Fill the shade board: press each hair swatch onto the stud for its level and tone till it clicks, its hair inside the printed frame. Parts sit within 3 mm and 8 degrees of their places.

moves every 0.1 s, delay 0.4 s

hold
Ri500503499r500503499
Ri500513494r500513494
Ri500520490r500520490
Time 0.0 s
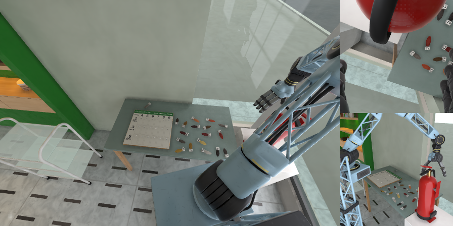C551 R667662402500600500403500477152t500408676i530590678m500590678r470590678e610529324

Ri500527483r500527483
Ri500521485r500521485
Ri500513489r500513489
Ri500507494r500507494
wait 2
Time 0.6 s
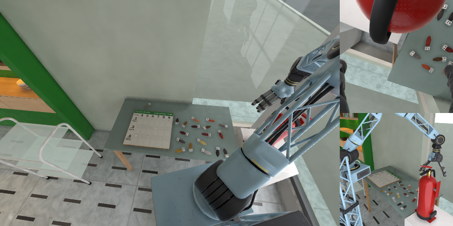C551 R667662402500600500403500477152t500407676i530615665m500590678r470615665e610529324

R498500501t500504500m500497500
R496501503t500507500m500493500
R491503508t500510500m500490500
R485506513t500510499m500490499
R479509516t500509499m500490499
R474512517t500508500m500490500
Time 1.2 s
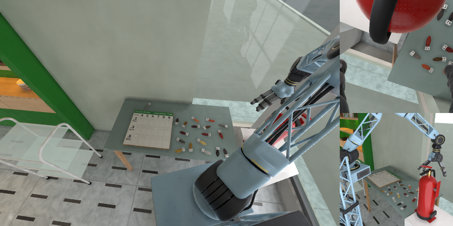C551 R667662402500600500403500477152t500408676i530625657m500589678r470625657e610529324

R471516516t500507500m500490500
R468520515500501500500t500506500m500490500
R466523513t500507500m500489500
R464526510t500507500m500489500
R462529507t500508499m500489500
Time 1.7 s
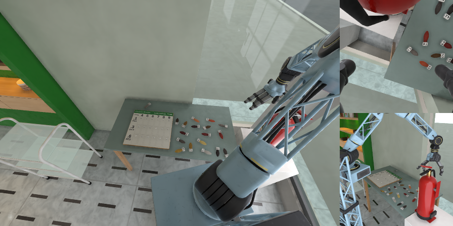C551 R658666409500600500403500477126t500423676i530625657m500573678r470625657e608530328

R461532505500501500500t500509500m500489500
R461535503t500509500m500489500
R460537500501501500500t500509500m500488500
R461538497501501500500t500509500m500488500
R462537496500501500500t500509500m500488500
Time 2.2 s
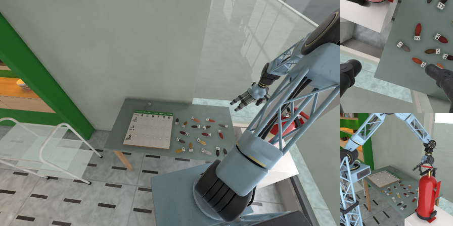C551 R640679415500600499402500478100t500433676i530625657m500556678r470625657e603533337

R470530498500501500500t500509500m500489500
R480521498t500510500m500495500
R490510498t500511500m500496500
R496503499t500511500
Rt500512500
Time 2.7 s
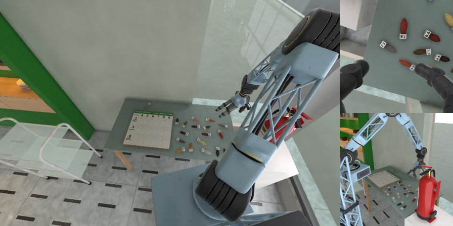C551 R620698415500600500402500480070t500445676i530625657m500539678r470625657e598537348

Rt500502499i500499501m500496499r500499501
Rt500501500i500500501m500499500r500500501
Rt500503500m500501500
R500502500t500505500
R500507500t500505500e499507500
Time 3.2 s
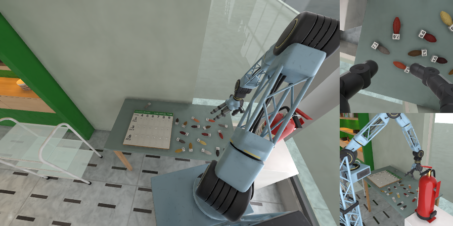C551 R614704414500600500402500481048t500460676i530625657m500532678r470625657e596539351

R500513500t500506498i500499501m500489497r500499501e499514500
R499519499t500501500i500501499m500500501r500501499e499519500
R500523500t500501500m500502501e501522501
R500527500e501525503
R500525500i500502498r500502498e501524502
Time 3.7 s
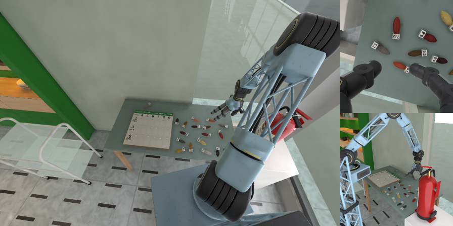C551 R614704415500600500402500481043t500465676i530624658m500531678r470624658e596540351

R500522500e500521500
R500520499e500521499
R500521499e500521499
R500522500e500522500
R500522500e500522501
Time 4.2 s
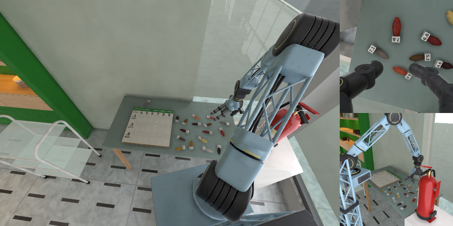C551 R614706414500600500402500481040t500467676i530623659m500531678r470623659e596541352

R500520500e500521500
R500520500e500520499
R500521500e500522500
R499521500e500522500
R499521500e500521500
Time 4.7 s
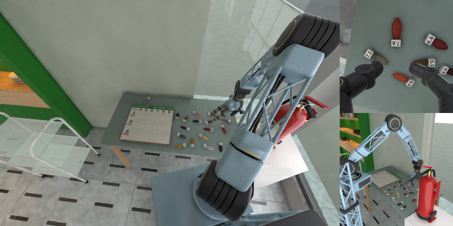C551 R614706414500600500402500481041t500467676i530623659m500531678r470623659e596541352

R500520500e500520500
R500520500e500520500
R500520500e499520500
R500516499e499518498
R500510500e499513496
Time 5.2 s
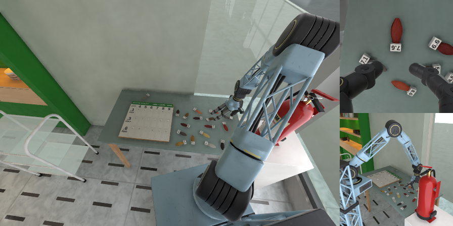C551 R614705414500600500402500481041t500467676i530623659m500531678r470623659e596540352

R500504500e499506498
hold
hold
R500503500
R500506500
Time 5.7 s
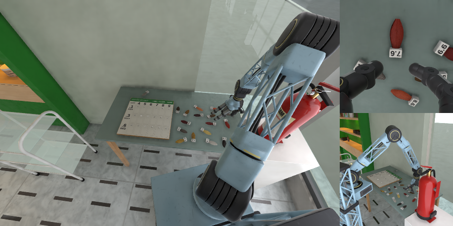C551 R614704414500600500402500481041t500467676i530623659m500531678r470623659e596539351

R500512500
R500517500
R501522499
R501523499
R500523499
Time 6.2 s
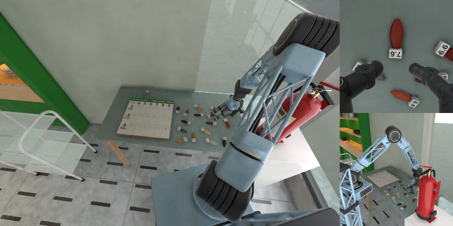C551 R614705414500600500402500481041t500467676i530623659m500531678r470623659e596540352

R500519499t500501500i500502498m500498500r500502498
R499514500t500504500m500495500
R500508500m500495500
Rt500504500m500495500
R500501500t500504500m500495500
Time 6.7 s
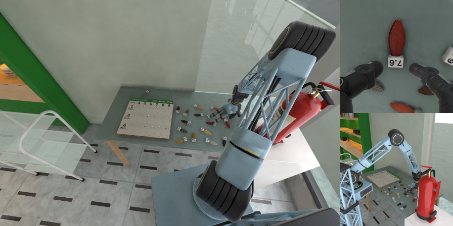C551 R614716414500600500402500481041t500467676i530623659m500531678r470623659e598547357

Rt500504500m500495500
Rt500504500m500495500
Rt500504501m500495500
Rt500504499i500502498m500492497r500502498
Rt500509497i500498502m500484494r500498502
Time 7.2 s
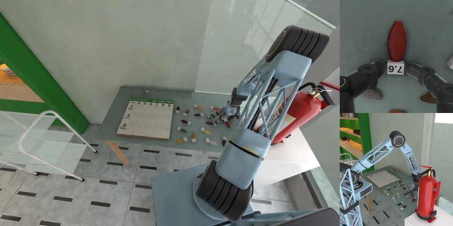C551 R614720414500600500402500481029t500472675i530622659m500524678r470622659e599550359

R500497500t500513494i500494505m500478490r500494505
R499492501t500513495i500492506r500492506
R497484501t500514495i500492506m500478491r500492506
R492478500500501500500i500494504r500494504
R479474497500502500500
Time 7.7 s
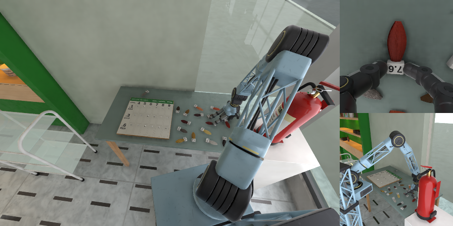C551 R614720414500600500402500481023t500474676i530620661m500520678r470620661e599550359

R463476495500502500500
R449483494500503500500
R441490493499504500500i500504498m500479492r500504498
R437496493499504501500
R435498494500503501500
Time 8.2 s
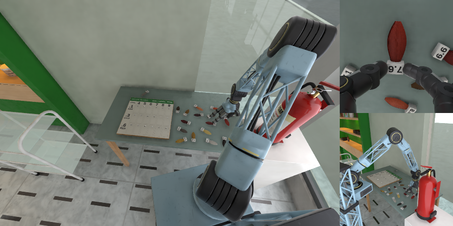C551 R608710414500600500402500482022t500475675i530605672m500520677r470605672e595543355

R435498494500503500500e454491506
R435498493499503500500i500498501r500498501e451492506
R435500492499504500500
R437502492500504500500
R436502492500503501500i500497502r500497502
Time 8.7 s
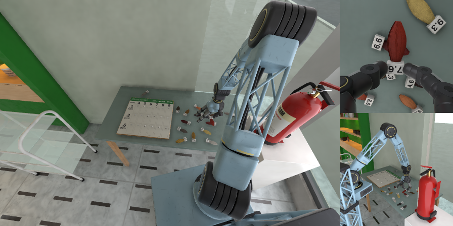C551 R577706410500600500401500489022t500475675i530608670m500520678r470608670e576534356

R434500492499503501500
R435499491499504500500
R435500492500504500500i500500499r500500499
R435501493500503501500
R435501493500503501500i500499500r500499500
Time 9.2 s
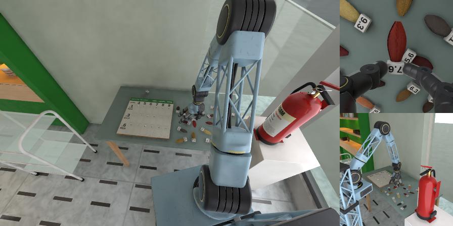C551 R543706406500600500400500495022t500475675i530604672m500520678r470604672e551531359

R435500493500503500500i500495503r500495503
R434500492500503500500
R436501493500504501500e453505490
R437503494500504501500e454508491
R439506493500503500500e458510493
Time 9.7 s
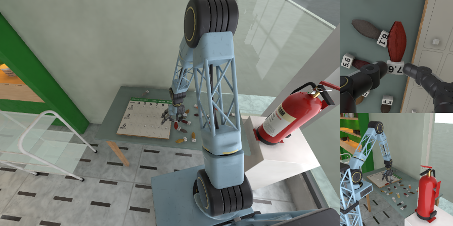C551 R509706402500600500400500502022t500475675i530603673m500520678r470603673e527531357

R444508493500503500500e463512494
R458509495e472512496
R473508497501501501500e482509499
R487506499e491505501
R496504499e497503502
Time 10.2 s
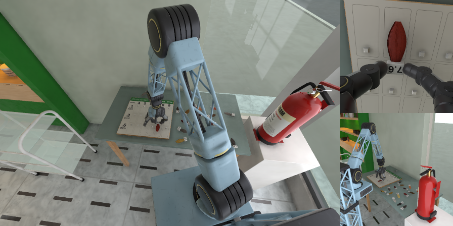C551 R476708398500600499400500509022t500475675i530598676m500520678r470598676e503535353

Re501502501
hold
R501499500500501500500
hold
hold
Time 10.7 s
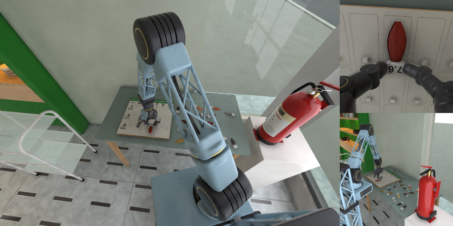C551 R465711397500600500401500511022t500475675i530598676m500520678r470598676e493539352

R500502500
R500505500
R500507499
R500507499500499500500
R500507499
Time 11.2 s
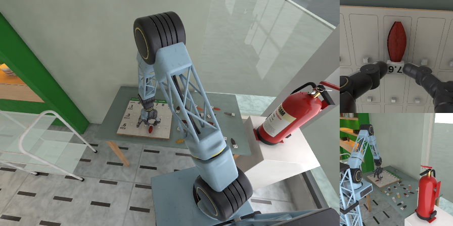C551 R466711397500600500401500511022t500475675i530598676m500520678r470598676e494539352

R500508500
R500507500
R500506500
hold
hold
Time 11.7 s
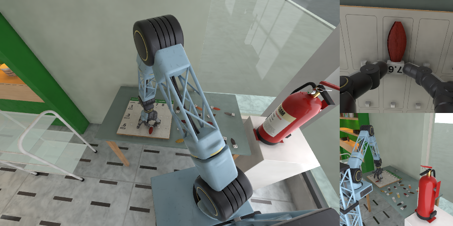C551 R465715397500600500401500511022t500475675i530598676m500520678r470598676e493541353

R500502500t500511497m500484495
R500501500t500504499m500494499
Rt500499500m500501500
hold
Rt500499500m500501500
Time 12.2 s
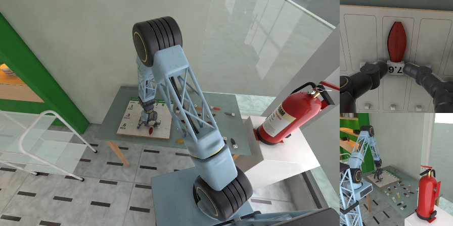C551 R465716397500600500401500511022t500475675i530598676m500520677r470598676e492542354

Rt500499500
R500500500t500498500m500502500
R500498500t500498500
R501494500t500498500m500502500
R503488500500501500500t500499500m500501500
R508483502500503500500t500498500i500513492m500503500r500513492
R522482505500506500500t500496500i500520487m500505500r500520487
R537483508500510500500t500497500i500519487m500505500r500519487
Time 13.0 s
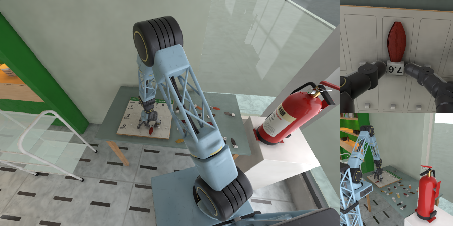C551 R466715397500600500401500511028t500472675i530598676m500523678r470598676e492542354

R552488512499513500500i500514489r500514489
R560492515499516500500i500509493r500509493
R565498517499517500500
R566500517500517500500i500503498r500503498
R566500515500518500500
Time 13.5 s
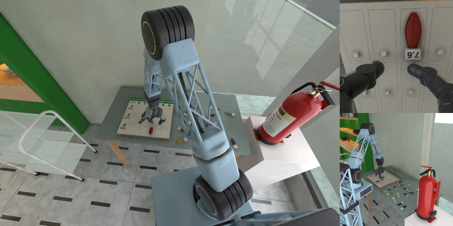C551 R477707400500600501402500521037t500468675i530617663m500529678r470617663e499536352

R565499514500518499500
R564500515500517499500
R563501515500517500500i500502498r500502498
R563501516500517500500e530504509
R563501515500517500500
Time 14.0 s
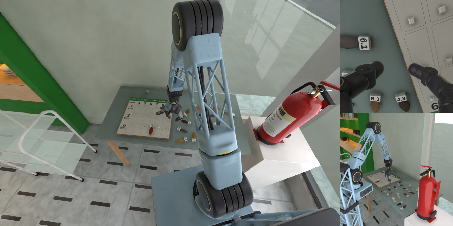C551 R510706408499600500414499551038t500468675i530623658m500529678r470623658e519533357

R562500514500517499500
R564500514500518499500
R564501513500518500500
R562503513500516500500
R555503512500514499500
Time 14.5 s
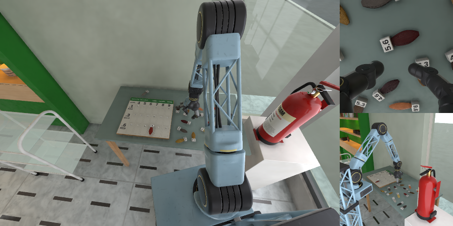C551 R544706416499600500433500575038t500468675i530623659m500529678r470623659e536534362

R546504510501512499500
R529503507501508499500
R516501503500504500500
R505500501
hold
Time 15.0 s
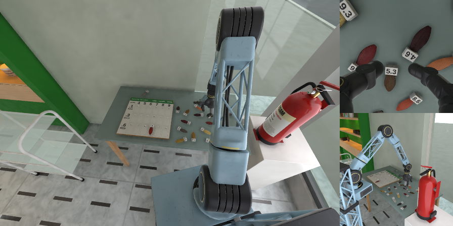C551 R574707423500600499458500591038t500468675i530623659m500529678r470623659e552539366

hold
R500505500
R501510499
R502516499
R501519500
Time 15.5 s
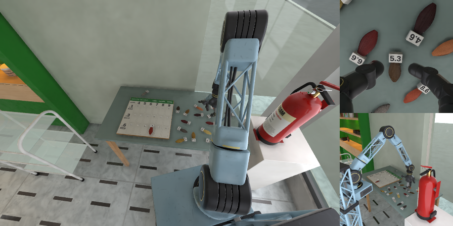C551 R581708424499600500463500593038t500468675i530623659m500529678r470623659e556541367

R501519500
R501517501i500502498m500499500r500502498
R501512500t500504500m500495500
R500508500
R500503500m500495500
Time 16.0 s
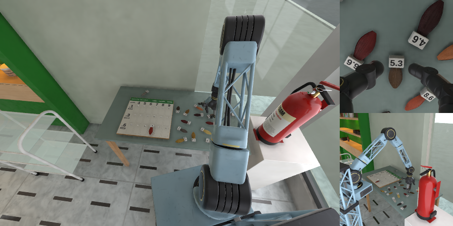C551 R581715424500600499463500593038t500468675i530623659m500529678r470623659e558545371

Rt500504500m500495500
hold
Rt500504500m500496500
Rt500501500m500497499
Rt500506498i500500499m500489496r500500499
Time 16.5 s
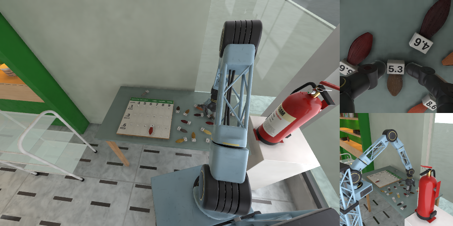C551 R582719424500600500463500593029t500472675i530622660m500524678r470622660e559549373

Rt500511496i500496503m500481492r500496503
R500496500t500513496i500493506m500479492r500493506
R500491500t500513496i500494505r500494505e494494497
R498483500500501500500i500495503r500495503
R493478500500503500500i500496503r500496503
R479476500500509500500i500498501r500498501
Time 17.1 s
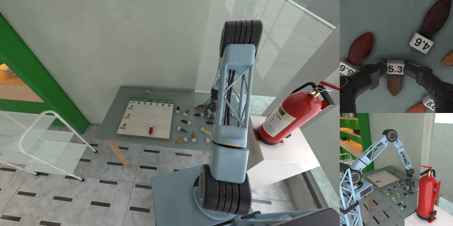C551 R582719424500600500463500593023t500474675i530618663m500521677r470618663e559549373

R463477500500516500500
R448484500500521499500
R442491501500524499500i500496502r500496502
R439497501499525500500i500494503r500494503
R438499501499525500500i500494503r500494503
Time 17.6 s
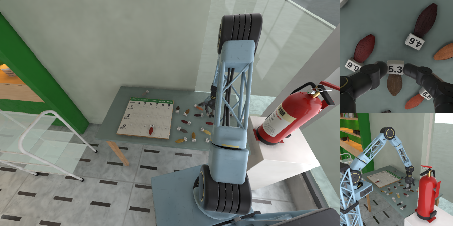C551 R578711424499600500469500595022t500475675i530608670m500520677r470608670e553543369

R438500501500525500500i500494503r500494503
R437500501500526500500i500494503r500494503
R437500500500526500500e444507488
R436500501500526500500i500495502r500495502e443508486
R435500501500527500500e445510484
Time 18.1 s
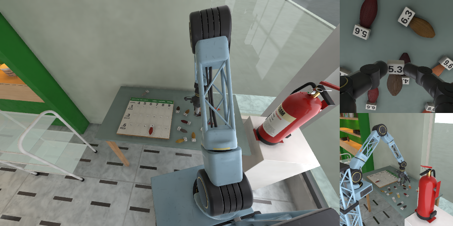C551 R549706424500600500511500599022t500475675i530603673m500520677r470603673e527539366

R434501501500527500500e446512482
R433502501500527500500e447515480
R433502500501528500500e449515479
R435501500501528500500e451517478
R436500502501528501500e454519477
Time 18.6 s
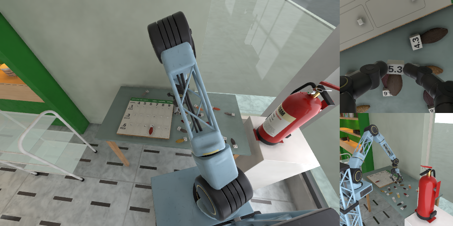C551 R515706425500600500556500583022t500475675i530595676m500520677r470595676e499543359

R435501501500528501500e456522477
R434502500500528500500e458523476
R435504499500527500500e461524477
R437507500500526500500
R445508501501523501500
